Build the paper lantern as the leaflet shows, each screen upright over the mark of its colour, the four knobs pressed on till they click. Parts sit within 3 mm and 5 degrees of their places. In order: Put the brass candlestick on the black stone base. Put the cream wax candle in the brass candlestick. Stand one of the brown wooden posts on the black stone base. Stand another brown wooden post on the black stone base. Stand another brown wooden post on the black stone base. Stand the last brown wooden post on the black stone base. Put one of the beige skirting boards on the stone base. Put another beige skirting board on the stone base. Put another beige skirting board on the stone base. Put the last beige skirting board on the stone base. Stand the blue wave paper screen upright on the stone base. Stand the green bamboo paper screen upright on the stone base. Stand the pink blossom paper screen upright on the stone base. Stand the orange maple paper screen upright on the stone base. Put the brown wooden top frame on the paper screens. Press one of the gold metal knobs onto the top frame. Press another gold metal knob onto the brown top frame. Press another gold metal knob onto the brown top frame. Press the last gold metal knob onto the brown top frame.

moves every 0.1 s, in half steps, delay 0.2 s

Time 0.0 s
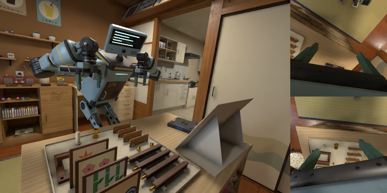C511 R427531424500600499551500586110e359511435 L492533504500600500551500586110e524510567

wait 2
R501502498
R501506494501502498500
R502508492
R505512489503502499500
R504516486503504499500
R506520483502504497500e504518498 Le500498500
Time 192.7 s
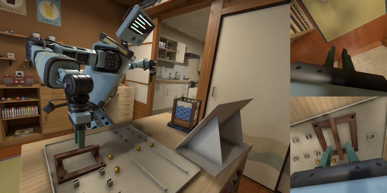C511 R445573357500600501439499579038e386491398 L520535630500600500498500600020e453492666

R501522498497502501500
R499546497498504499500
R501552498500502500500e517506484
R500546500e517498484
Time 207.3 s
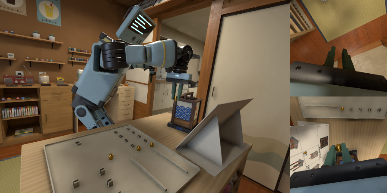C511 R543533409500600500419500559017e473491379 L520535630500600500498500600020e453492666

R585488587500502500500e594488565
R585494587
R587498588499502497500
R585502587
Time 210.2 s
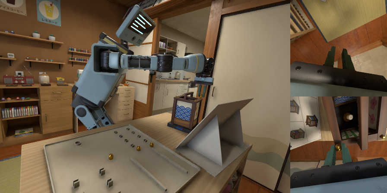C511 R598537465500600500421500561017e526490439 L520535630500600500498500600020e453492666

R500512500
R500512500
R500510500
hold
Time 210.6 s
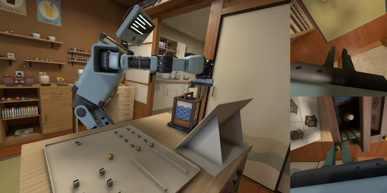C511 R598539465501600501421500561017e526491438 L520535630500600500498500600020e453492666

hold
R500500500
hold
hold
hold
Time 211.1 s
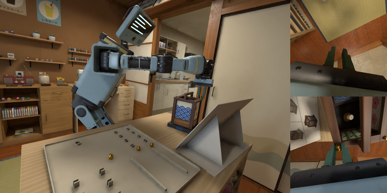C511 R598539465501600501421500561017e526491439 L520535630500600500498500600020e453492666

R500500500500500500515
R501502498500500500512
hold
R500500500
hold
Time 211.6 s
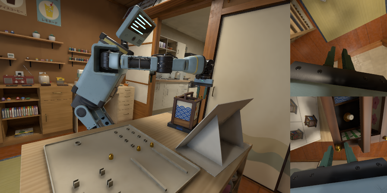C511 R598539465500600501421500561029e526491439 L520535630500600500498500600020e453492666

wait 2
R500478500
R496456495
R479450469500492500500
R460460438500484500503
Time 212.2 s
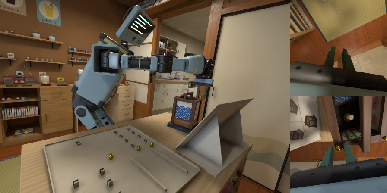C511 R598538465500600501421500561029e526490439 L520535630500600500498500600020e453492666

R445484413500480500500
R438506401499476502500e447508388
R434516401501474503500e441510394
R433516403502474501500e434512401
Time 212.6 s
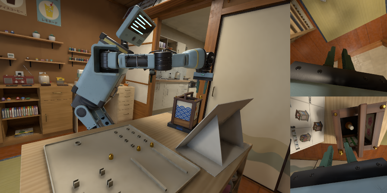C511 R590529453501600500415501553032e520488423 L520535630500600500498500600020e453492666

R430522403500476500500e427514409
R428526407500476500500
R422536413501474503500
R420536421501476503500
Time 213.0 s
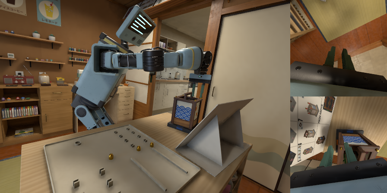C511 R576533432501600500407501536032e506491401 L520534630500600500498500600020e453492666

R417542428499476502500
R415550436499476502500
R412556441502478501500
R412558449502478501500
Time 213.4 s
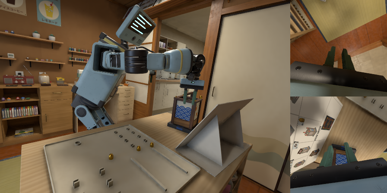C511 R559541414500600500402500518032e488494386 L520535630500600500498500600020e453492666

R412562453500478500500
R410564455500480500500
R410564455500480500500
R412564456502480501500
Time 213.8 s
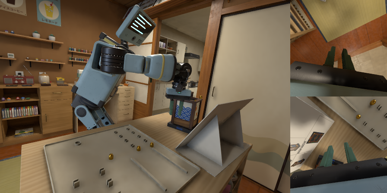C511 R539554403500600500400500500032e467496377 L520535630500600500498500600020e453492666

R419568460502480501500
R429572466500484500500e448492494
R458566481500490500500e478502501
R484552492e503506502
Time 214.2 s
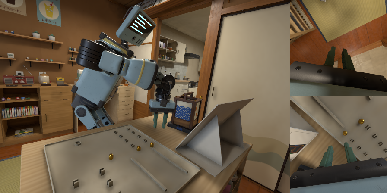C511 R520569393500600500401500485032e449493374 L520535630500600500498500600020e453492666

R498528499e511504502
R500512500e506502501
Re502502501
hold
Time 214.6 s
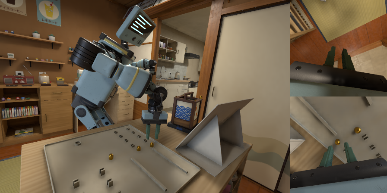C511 R515580390500600500402500480032e447493374 L520534630500600500498500600020e453492666

hold
R503518499
R505536499
R504542500
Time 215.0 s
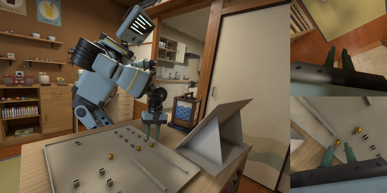C511 R515580390500600500402500481032e447493374 L520535630500600500498500600020e453492666

R502534501
R498520499
R500506500
hold
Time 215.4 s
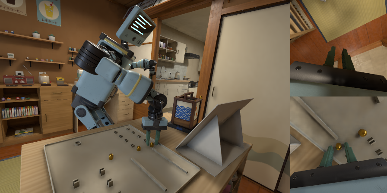C511 R515588390500600500402500481032e451495374 L520535630500600500498500600020e453492666

R500500500500500500468
hold
hold
hold
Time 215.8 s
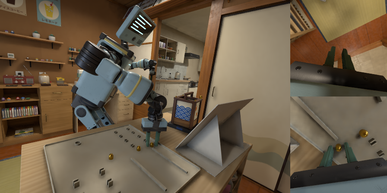C511 R515589390500600500402500481028e451496374 L520535630500600500498500600020e453492666

hold
hold
R505480510
R514458523
R527436540
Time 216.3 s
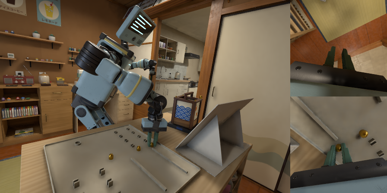C511 R515589390500600500402500481017e451496374 L520535630500600500498500600020e453492666

R536424557500502500500
R539418566
R540416564
R542416565e552498506
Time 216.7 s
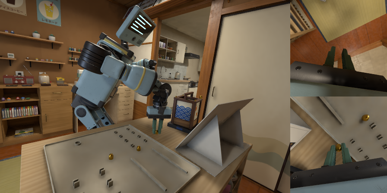C511 R522574400500600500402500482017e453495374 L520535630500600500498500600020e453492666

R542416565499502502500
R542414565
R539420566
R544420569
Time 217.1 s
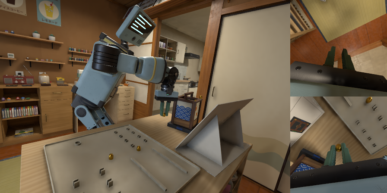C511 R532553417500600500402500483017e467495377 L520535630500600500498500600020e453492666

R547424573500502500500
R548434579
R551444585
R554454589500502500500e586478555
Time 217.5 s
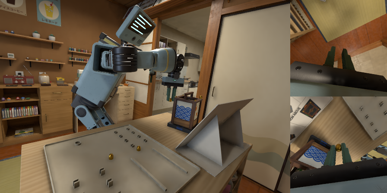C511 R540538430500600500401500484017e479494382 L520535630500600500498500600020e453492666

R559464592
R559476595
R560486598501502498500
R560494598
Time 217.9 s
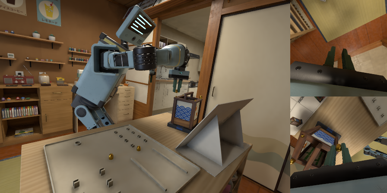C511 R552529450499600500401499484017e498490394 L520535630500600500498500600020e453492666

R558500596501502498500
R558502596e557488591
R555504590498502499500
R541510567
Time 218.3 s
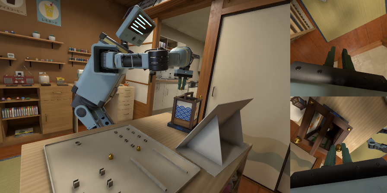C511 R565528471499600500401499486017e515489412 L520535630500600500498500600020e453492666

R524516541
R512512514
R503504502
hold
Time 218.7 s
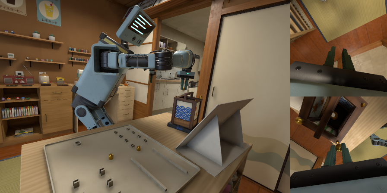C511 R573530484500600499401499487017e523488429 L520535630500600500498500600020e453492666

hold
hold
R500504500
R501508498
R501510498
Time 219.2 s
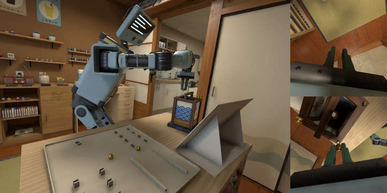C511 R573530484500600499401500487017e522488428 L520535630500600500498500600020e453492666

R501510498
R500512500
R500512500
R500510500
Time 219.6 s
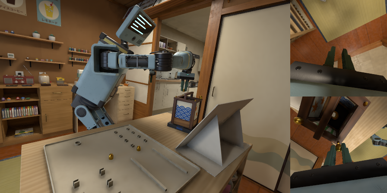C511 R574532484500600499401500487017e522489428 L520535630500600500498500600020e453492666

R501510498
R501512498
R500512500
R500512500
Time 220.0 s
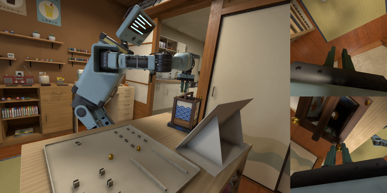C511 R574534484500600499401500487017e522490428 L520535630500600500498500600020e453492666

R500512500
R500510500
R500510500
R500512500
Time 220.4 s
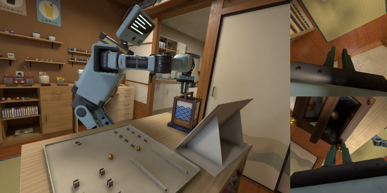C511 R574537484500600499401500487017e522492428 L520535630500600500498500600020e453492666

R500510500
R500508500502502501500
hold
R500506500500500500500
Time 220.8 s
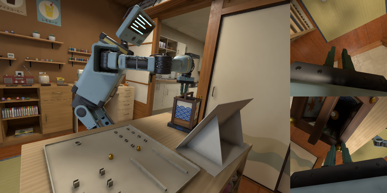C511 R574539484500600500401500487017e522493428 L520535630500600500498500600020e453492666

hold
hold
R500500500
hold
hold
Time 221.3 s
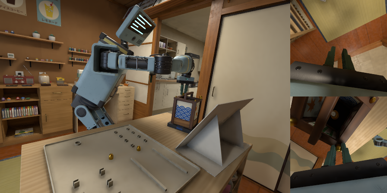C511 R574539484500600500401500487017e522493428 L520535630500600500498500600020e453492666

hold
R500500500500500500514
R500500500500500500512
hold
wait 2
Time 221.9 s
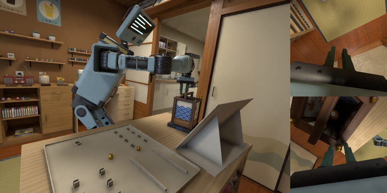C511 R574539484500600500401500487029e522493428 L520535630500600500498500600020e453492666

hold
R500478500
R496456495
R480450471500498500500
R459460440500494500503
R443482416500492500500
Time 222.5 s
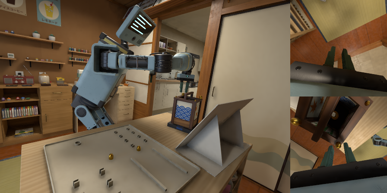C511 R573533483500600500401500487029e522491427 L520535630500600500498500600020e453492666

R435502407500492500500e443504405
R432514404499492502500e431506402
R430514403501492503500
R430516403501490503500
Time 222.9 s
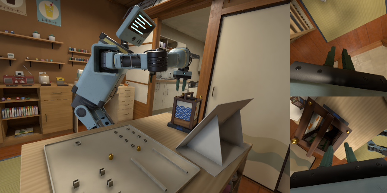C511 R561530465501600500402501481032e513490410 L520535630500600500498500600020e453492666

R432522404499490502500
R433526406500492500500
R432530407500492500500
R432534407499492502500
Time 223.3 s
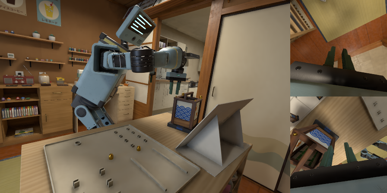C511 R546534444500600500403500475032e496492392 L520535630500600500498500600020e453492666

R436540409499492502500
R437544412502492501500
R437548415502492501500
R439552416500492500500
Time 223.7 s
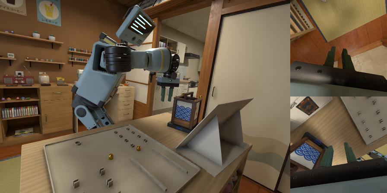C511 R531542424500600500405500469032e473494379 L520535630500600500498500600020e453492666

R441556417500492500500
R441558417500492500500
R442558418500494500500
R441558417500494500500e428490503
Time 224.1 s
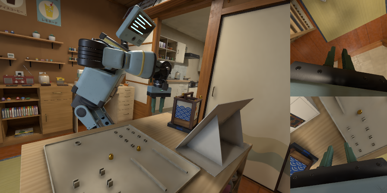C511 R518554406500600500407500463032e450492374 L520535630500600500498500600020e453492666

R442560418500492500500
R449566427500492500500
R454572437
R474562463498498499500
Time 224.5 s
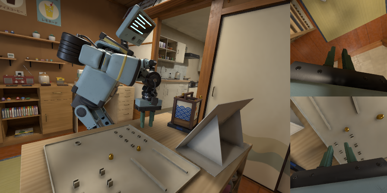C511 R504569386500600501410500457032e432489375 L520535630500600500498500600020e453491666

R489550487
R498528499
R500510500500500500500
hold
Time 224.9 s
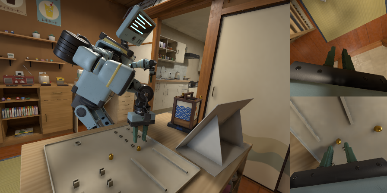C511 R500580381500600500410500456032e432488375 L520535630500600500498500600020e453491666

hold
R500518500
R500536500
R500542500
R500538500
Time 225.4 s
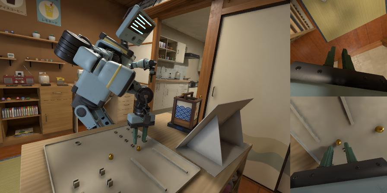C511 R500581381500600500410500456032e434489375 L520535630500600500498500600020e453491666

R500522500
hold
R500500500
R500500500500500500468
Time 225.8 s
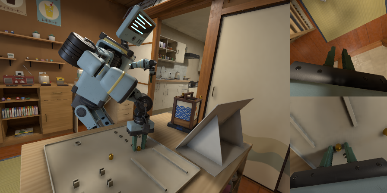C511 R500589381500600500410500456032e437490374 L520535630500600500498500600020e453492666

hold
hold
hold
hold
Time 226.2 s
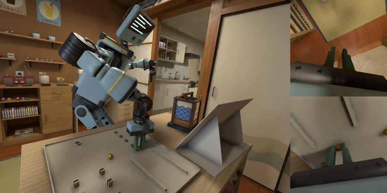C511 R500589381500600500410500456017e437490374 L520535630500600500498500600020e453491666

hold
R513482510
R529464522
R555448541
R574442555500502500500
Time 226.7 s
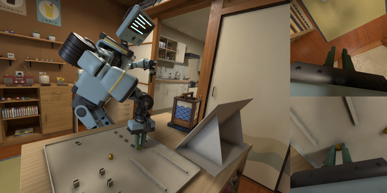C511 R502586382500600500410500456017e438490374 L520535630500600500498500600020e453492666

R582440562
R582440562499502502500
R584438563
R585436564500502500500
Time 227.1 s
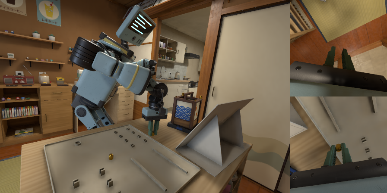C511 R517574394500600500410500457017e446492374 L520535630500600500498500600020e453491666

R584438563
R584438563500502500500e591502523
R584440563e594492530
R586436562500502500500e595492537
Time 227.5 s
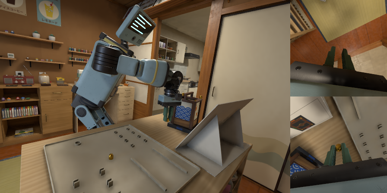C511 R536560408500600500409500459017e464496376 L520535630500600500498500600020e453491666

R584438563e593492543
R584440563500502500500e589486550
R584438563498502499500
R585436564
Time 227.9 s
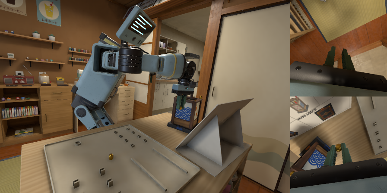C511 R554547422499600500408499460017e484494384 L520535630500600500498500600020e453492666

R584442563
R578444560499502497500
R559464545
R537486527
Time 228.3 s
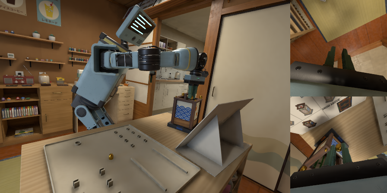C511 R572533435499600500408499461017e503490398 L520535630500600500498500600020e453492666

R517498510
R505500503
hold
hold
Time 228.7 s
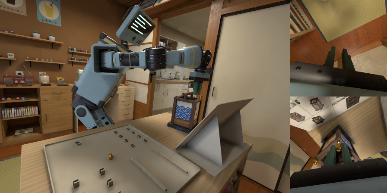C511 R579530440500600500408500462017e511488408 L520535630500600500498500600020e453492666

hold
hold
R501502498
R501508498
R500510500
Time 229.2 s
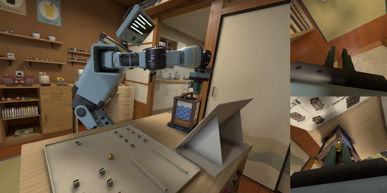C511 R579530440500600500408500461017e511488408 L520535630500600500498500600020e453492666

R498512499
R499512497
R501512498
R500510500
